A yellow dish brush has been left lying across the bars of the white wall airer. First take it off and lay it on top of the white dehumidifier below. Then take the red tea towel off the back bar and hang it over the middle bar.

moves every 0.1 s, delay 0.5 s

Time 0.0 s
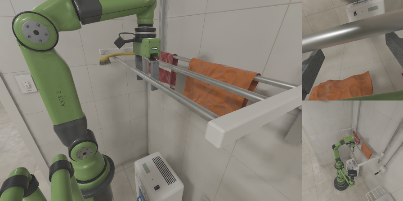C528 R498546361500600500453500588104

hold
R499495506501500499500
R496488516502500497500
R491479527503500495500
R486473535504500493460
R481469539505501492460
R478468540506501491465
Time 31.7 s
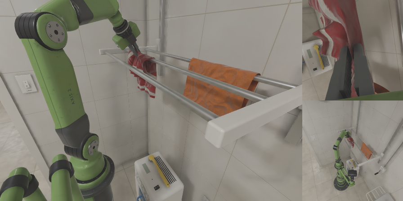C528 R486533423534577553571442539002

R497492499
R492482496
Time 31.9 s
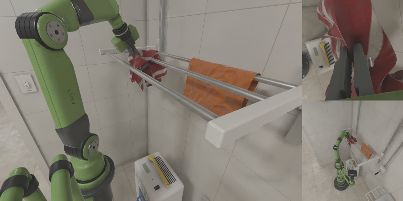C528 R485536422532579552574445539012

R487470493
R485462492500500500537
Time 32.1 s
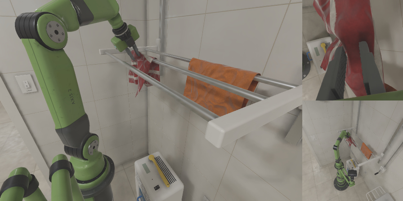C528 R484536422531580552574445539022

R486457493
R488457494
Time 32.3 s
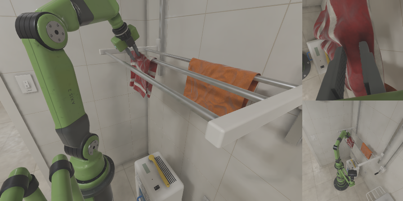C528 R484536422531580551574445539022

R490462495
R493472496
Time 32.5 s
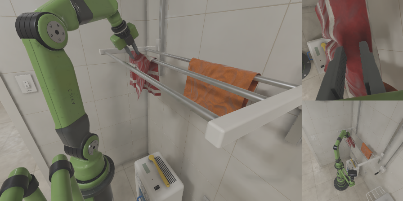C528 R483533422531580551574445539022

R496484498
hold
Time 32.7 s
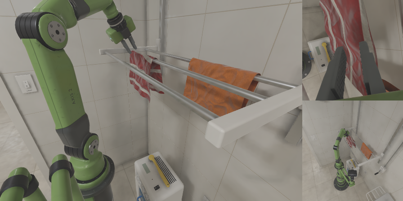C528 R480526420531580552574445539022

hold
hold
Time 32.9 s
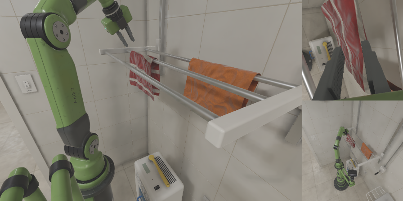C528 R478517419531580552574445539034

R500500500
hold
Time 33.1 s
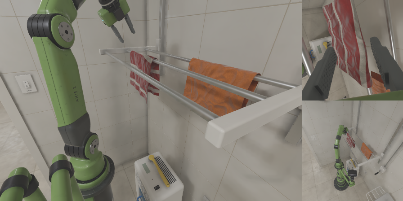C528 R476511418531580551574445539059

hold
hold
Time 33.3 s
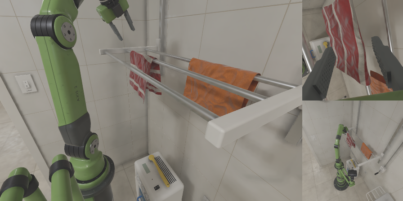C528 R476509418531580551574445539059

hold
hold
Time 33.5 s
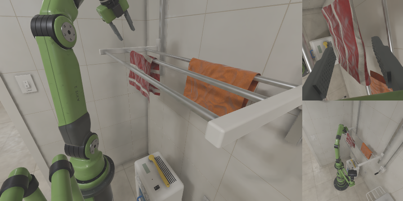C528 R476509418531580551574445539059

hold
hold
